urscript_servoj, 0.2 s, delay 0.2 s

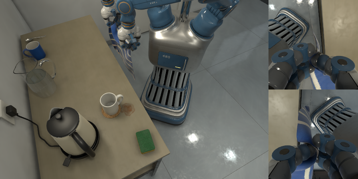R joints 27 -12 -9 138 -22 51 -162, 204 -355 1006, -7 8 -99, -77 63 11, 0, tips 0 -7 111, 16 8 114, -16 9 113. L joints -25 58 42 87 -48 73 -147, 352 -205 1006, 0 1 -100, 64 -77 0, 0, tips 0 8 111, 18 -6 114, -17 -7 114. Torso joints 167. Camera 951 52 1584, -51 -22 -83, -33 94 -4
servoj([0.4675, -0.2091, -0.1601, 2.4007, -0.3830, 0.8835, -2.8285]) # right
rq_move(255) # right
set_thumb([0.000, -0.007, 0.111]) # right
set_index([0.016, 0.008, 0.114]) # right
set_middle([-0.016, 0.009, 0.113]) # right
servoj([-0.4396, 1.0171, 0.7250, 1.5168, -0.8437, 1.2708, -2.5630]) # left
rq_move(255) # left
set_thumb([0.000, 0.008, 0.111]) # left
set_index([0.018, -0.006, 0.114]) # left
set_middle([-0.017, -0.007, 0.114]) # left
set_torso([0.167])

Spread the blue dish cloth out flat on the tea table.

rq_move(254) # right
set_thumb([0.000, -0.003, 0.108]) # right
set_index([0.015, 0.003, 0.110]) # right
set_middle([-0.015, 0.004, 0.111]) # right
set_thumb([0.000, 0.003, 0.107]) # left
set_index([0.015, -0.002, 0.111]) # left
set_middle([-0.015, -0.003, 0.111]) # left
